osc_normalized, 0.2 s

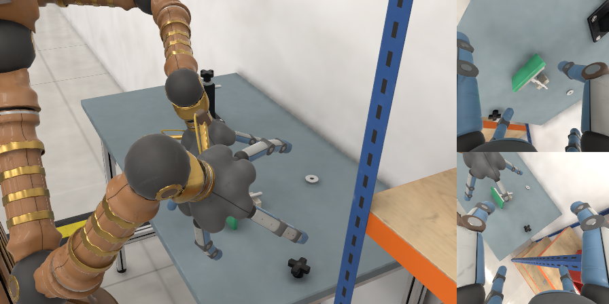R 404 -660 305, 68 36 -64, 34 -93 -15, 195, tips 0 -110 179, 109 0 179, 0 109 179, -109 0 179. L 518 -340 119, 36 0 -93, -1 100 0, 142, tips 0 81 179, 144 0 159, 0 -81 179, -145 0 158. Base. Camera 45 -1270 826, 39 76 -52, 89 -45 2

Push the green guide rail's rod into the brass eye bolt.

[0.000, 0.000, 0.000, 0.000, 0.000, 0.000, -1.00, 0.000, 0.000, 0.000, 0.000, 0.000, 0.000, 0.000, 0.000, 0.000, 0.000, 0.000, 0.000, 0.000, -0.001, -0.003, 0.007, 0.003, -0.004, -0.45, 0.000, 0.000, 0.000, 0.000, 0.000, 0.000, 0.000, 0.000, 0.000, 0.000, 0.000, 0.000, 0.000, 0.000, 0.000]
